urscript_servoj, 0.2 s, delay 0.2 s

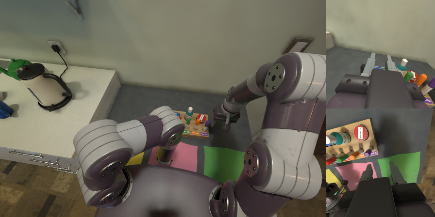R joints 2 21 13 118 1 26 -2, 403 -196 980, 3 1 -100, -2 -100 -1, 50. L joints -46 20 80 86 49 -93 5, 429 48 972, 100 4 -3, 4 -100 0, 31. Torso joints 743. Base. Head 10 55. Camera 13 11 1608, 57 10 -82, 17 -99 0
servoj([0.0263, 0.3729, 0.2218, 2.0532, 0.0253, 0.4592, -0.0321]) # right
rq_move(119) # right
servoj([-0.8036, 0.3559, 1.3950, 1.5054, 0.8487, -1.6185, 0.0871]) # left
rq_move(171) # left
set_torso([0.743])
set_base([0.000, 0.000, 0.0000])
set_head([0.1666, 0.9550])

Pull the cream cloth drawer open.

servoj([0.0257, 0.3731, 0.2218, 2.0528, 0.0241, 0.4589, -0.0303]) # right
servoj([-0.4985, 0.0783, 1.3241, 1.8270, 0.4075, -1.4704, 0.0358]) # left
set_base([0.000, 0.000, -0.0001])
